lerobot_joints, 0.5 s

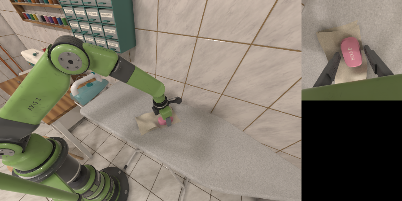R joints 38 46 86 -10 37 -8, 427 -332 900, 21 -17 -96, -62 -78 0, 69. Camera 71 -440 1390, 63 35 -70, 49 -87 0
{"j1.pos": 37.7, "j2.pos": 46.5, "j3.pos": 85.6, "j4.pos": -10.1, "j5.pos": 37.3, "j6.pos": -8.4, "grip.pos": 67}

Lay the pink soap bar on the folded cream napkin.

{"j1.pos": 39.1, "j2.pos": 35.4, "j3.pos": 91.4, "j4.pos": -14.1, "j5.pos": 53.5, "j6.pos": -14.6, "grip.pos": 86}
